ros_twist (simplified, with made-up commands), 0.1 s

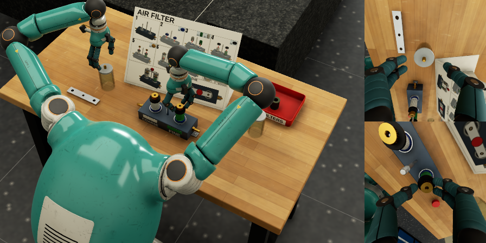R 393 -42 965, 0 0 -100, 87 -50 0, 29, tips 0 -24 145, 12 23 146, -12 23 146. L 438 310 987, 0 -1 -100, 100 0 0, 74, tips 0 46 146, 12 -45 146, -12 -45 146. Base. Camera -653 -660 2337, 55 32 -77, 50 -86 0

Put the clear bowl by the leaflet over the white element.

right_twist: {linear: {x: 0.001, y: -0.006, z: -0.001}, angular: {x: 0.00, y: 0.00, z: 2.26}}
right_gripper: {position: 0.032}
right_thumb: {thumb_x: 0.000, thumb_y: 0.000, thumb_z: 0.000}
right_index: {index_x: 0.000, index_y: 0.000, index_z: 0.000}
right_middle: {middle_x: 0.000, middle_y: 0.000, middle_z: 0.000}
left_twist: {linear: {x: 0.000, y: 0.000, z: 0.000}, angular: {x: 0.00, y: 0.00, z: 0.00}}
left_gripper: {position: 0.075}
left_thumb: {thumb_x: 0.000, thumb_y: 0.000, thumb_z: 0.000}
left_index: {index_x: 0.000, index_y: 0.000, index_z: 0.000}
left_middle: {middle_x: 0.000, middle_y: 0.000, middle_z: 0.000}
cmd_vel: {linear: {x: 0.000, y: 0.000}, angular: {z: 0.00}}
